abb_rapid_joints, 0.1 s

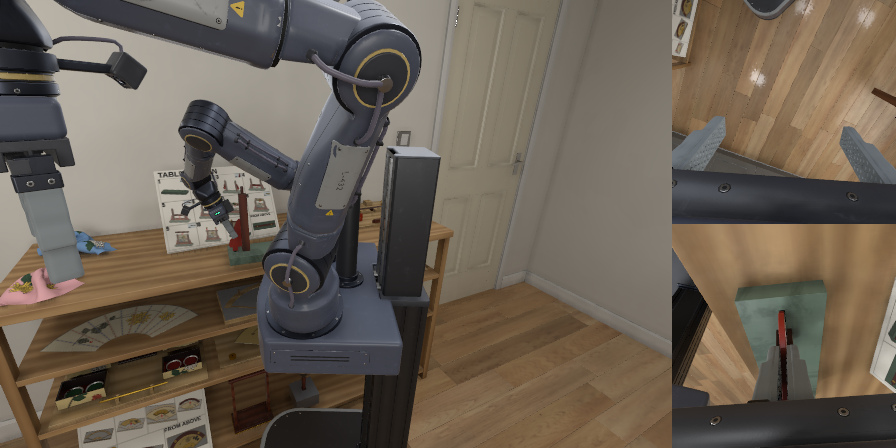R joints -40 68 -80 109 34 64 113, 341 -314 94, -40 -15 -90, 35 -94 0, 5. L joints -16 -15 -33 84 -28 101 21, 259 460 415, 0 0 -100, -71 71 0, 110. Torso joints 590. Base. Camera 12 732 544, -1 -93 -36, -100 0 3
T_ROB_R: MoveAbsJ [-39.9,68.2,-80.3,109.1,33.9,63.9,113.1], vmax, fine, tool0;
T_ROB_R: g_MoveTo 5.1;
T_ROB_L: MoveAbsJ [-15.6,-14.8,-32.6,84.1,-27.7,100.9,21.3], vmax, fine, tool0;
T_ROB_L: g_MoveTo 110.0;
Set_torso [590.2];
Set_base [0.0,0.0,0.0];

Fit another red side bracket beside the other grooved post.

T_ROB_R: MoveAbsJ [-39.7,68.4,-79.9,109.3,34.2,63.3,113.0], vmax, fine, tool0;
T_ROB_R: g_MoveTo 0.2;
Set_base [-0.1,0.0,0.0];
